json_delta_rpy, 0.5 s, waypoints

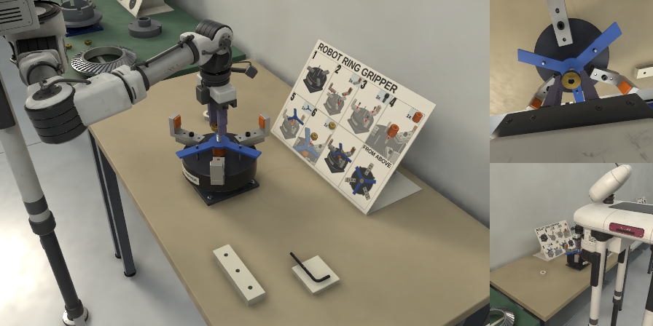R 551 -300 170, 0 -1 -100, -1 -100 1, 33. Base. Camera 102 -1162 796, 41 68 -61, 86 -52 1

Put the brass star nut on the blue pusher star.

{"arm": {"position": {"x": 0.3, "y": -1.6, "z": -4.8}, "rotation": {"roll": 0.0, "pitch": 0.0, "yaw": 4.8}, "grip": 0.00}, "base": {"forward": -0.5, "left": -0.8, "turn_left": 0.0}}
